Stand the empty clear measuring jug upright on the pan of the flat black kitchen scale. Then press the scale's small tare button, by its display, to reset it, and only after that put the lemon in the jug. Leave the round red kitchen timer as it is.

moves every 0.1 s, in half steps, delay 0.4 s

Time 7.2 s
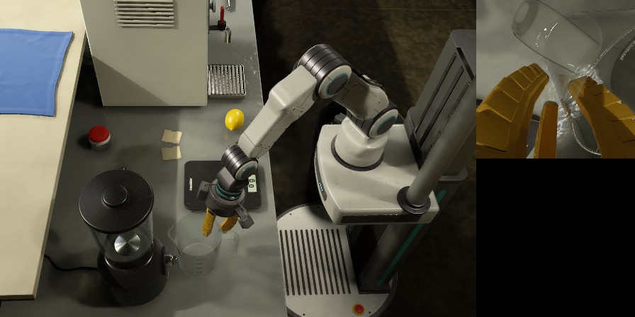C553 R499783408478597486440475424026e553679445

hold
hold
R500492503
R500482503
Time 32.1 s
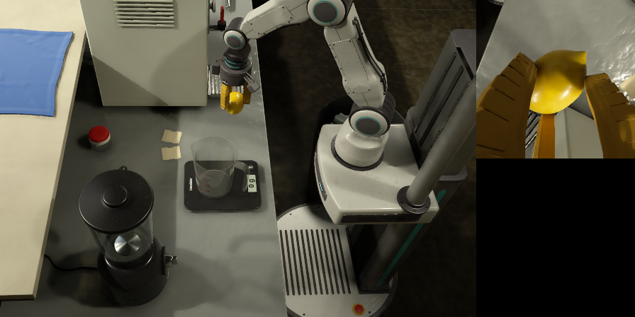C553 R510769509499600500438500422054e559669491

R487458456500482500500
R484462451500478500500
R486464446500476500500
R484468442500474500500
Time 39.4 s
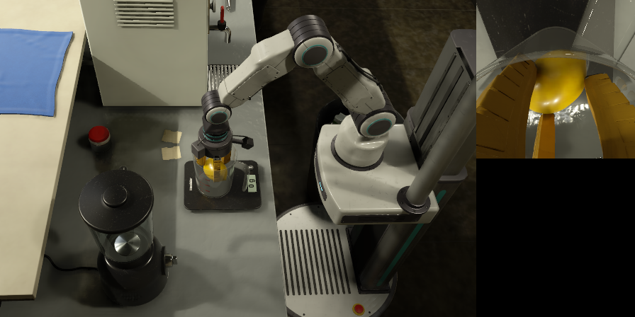C553 R498782455500600500516500401054e546677465

hold
hold
R500500500500500500515
R500500500500500500505
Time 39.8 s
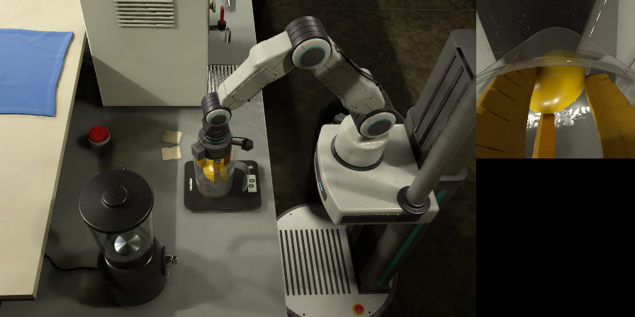C553 R498784456500600500516500401054e545678465

hold
hold
hold
hold
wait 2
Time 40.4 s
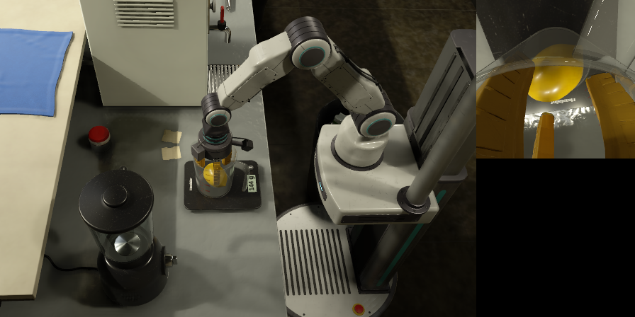C553 R498784455500600500516500401059e545678465

hold
hold
hold
R500492503
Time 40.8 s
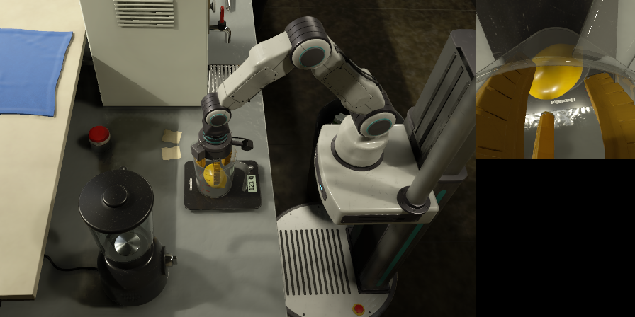C553 R498784455500600500516500401057e545678465

R497482503
R497472503
R500468503
R501460501
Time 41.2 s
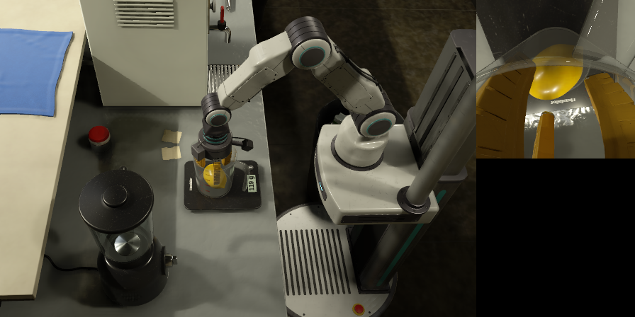C553 R498784455500600500516500401057e545678465

R503454500
R501450501
R501450501
R500450500
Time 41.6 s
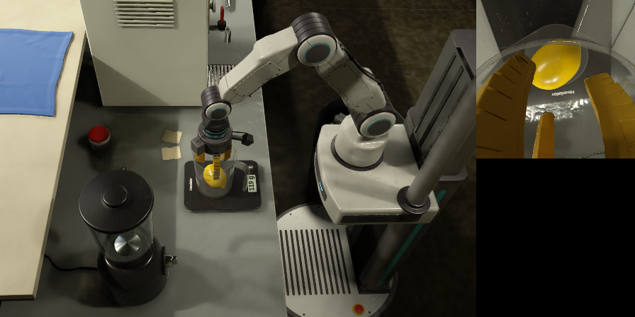C553 R498779456500600500516500401057e548676466

R500450500
R499452501
R500452500
R501454501
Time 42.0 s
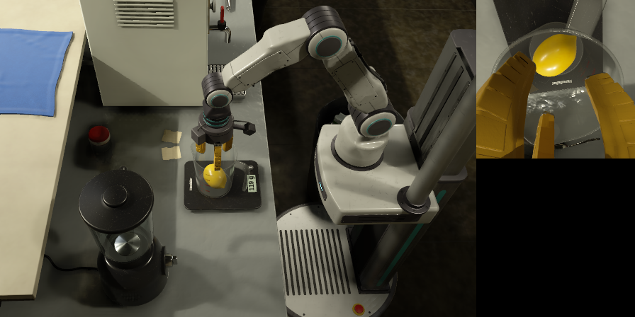C553 R498767455500600500516500401057e553672467

R506454503500500500508
R510454504
R510454504500500500518
R511454506
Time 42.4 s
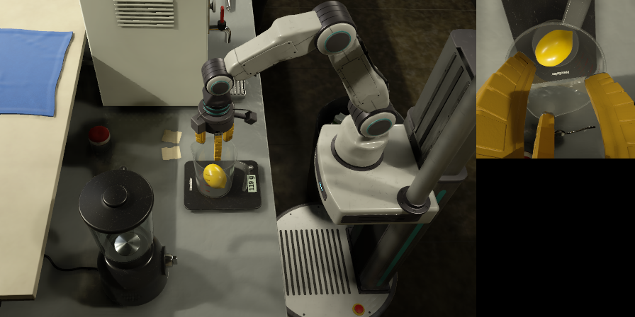C553 R498756455500600500516500401057e557669467

R514452506500500500530
R517452506
R518456504501500499526
R516462504
